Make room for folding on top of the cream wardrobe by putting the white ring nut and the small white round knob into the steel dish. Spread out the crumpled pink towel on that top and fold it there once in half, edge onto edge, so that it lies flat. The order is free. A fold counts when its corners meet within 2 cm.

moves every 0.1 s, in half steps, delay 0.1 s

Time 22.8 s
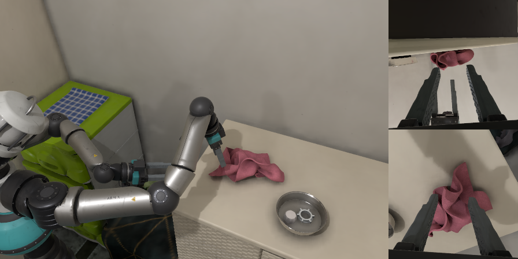C541 R513697439525597508469500595048e472671381 L474712440595524522478500597042e369680471

R503510501
R507526502
R511540502
R512546504
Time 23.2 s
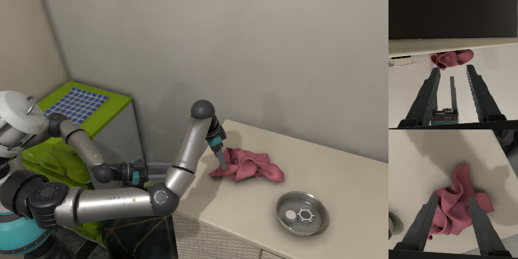C541 R515701439525597508469500595048e472672381 L474712440595524522477500597042e369681471

R512546504
R510542505
R508528503
R503512501
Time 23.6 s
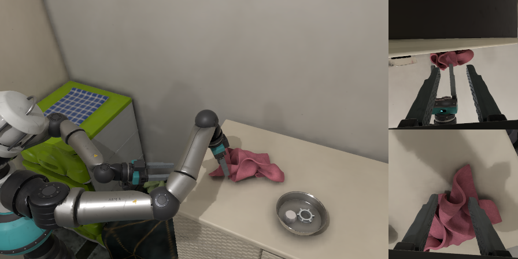C541 R517710440524597508469500595048e472675380 L474712440594524522477500597042e369681471

R500502500
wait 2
R500500500500500500460
R500500500500500500460
R500500500500500500460
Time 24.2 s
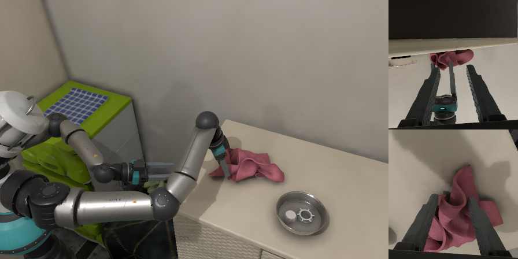C541 R517711440524597508469500595048e472676379 L474712440594524522477500597042e369680471

R500500500500500500461
hold
hold
hold
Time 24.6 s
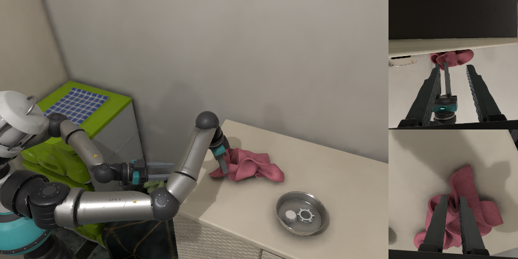C541 R517711440524597508469500595013e472676379 L474712440594524522477500597042e369681471

hold
hold
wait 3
R483484507
R466470511
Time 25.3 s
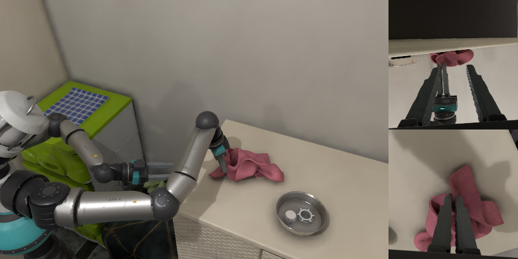C541 R517711440524597508469500595005e472676380 L474712440594524522477500597042e369681471

R452464514
R445466517
R448476516
R456484515
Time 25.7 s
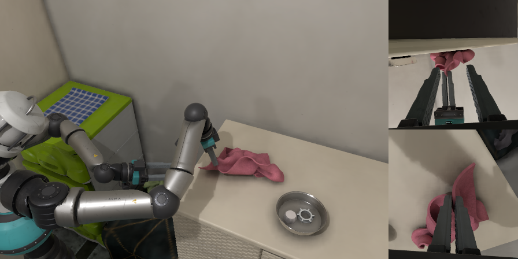C541 R508704443525597508469500595005e472675380 L474712440594524522477500597042e369681471

R475492508
hold
hold
hold
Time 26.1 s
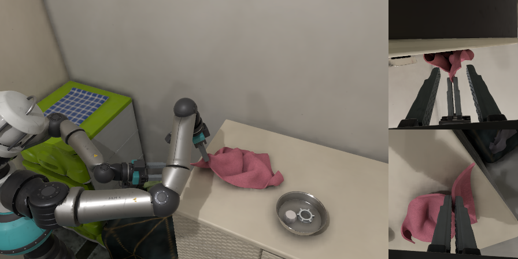C541 R501702445524597508469500595005e472674381 L474712440594524522477500597042e369681471

hold
hold
hold
hold
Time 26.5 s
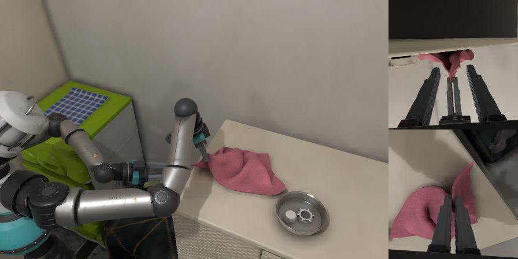C541 R502702445524597508469500595005e472674381 L474712440594524522477500597042e369681471

hold
hold
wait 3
L511496506513508510490
L524492512527516520500
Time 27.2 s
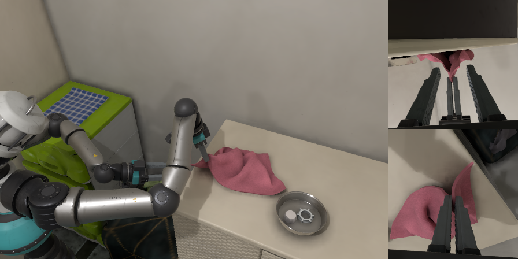C541 R502702445524597508469500595005e472674381 L474712440594524522477500597042e369681471

L532490516537522524500
L534492515541526529500
L534492515544526530500
L532492516541524529500e524428456
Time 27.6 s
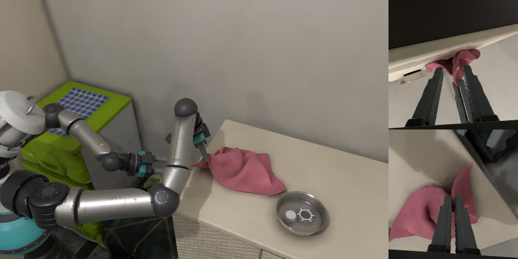C541 R502702445524597508469500595005e472674381 L480710443592536515495472596032e372666469

L535498512528516521500e520468464
L536506510514508509500e522508474
Re501494497 L533512507e518528485
L528512506e513534490
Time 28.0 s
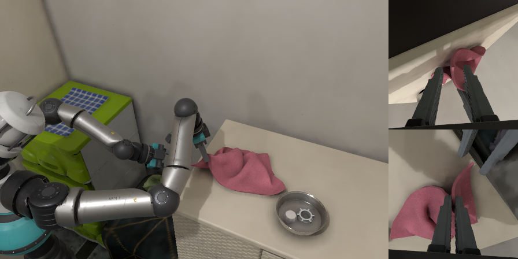C541 R502702445524597508469500595005e472675382 L488710446588547513513452587032e377658461

L516508502500500500500e509522495
Le502508499
hold
L500500500
